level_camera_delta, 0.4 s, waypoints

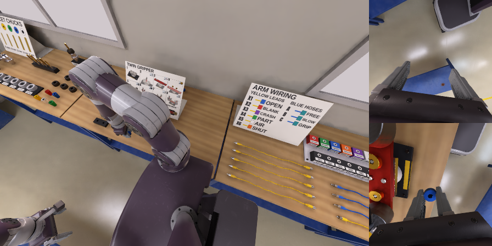R -329 718 334, 0 100 0, 4 0 -100, 27. L -495 682 -87, 0 100 0, 60 0 -80, 89. Base. Head -69 61. Camera 828, 0 87 49, 100 0 0

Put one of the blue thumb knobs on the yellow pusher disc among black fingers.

R485417545500447500473 L500500500500500500500 B500500500
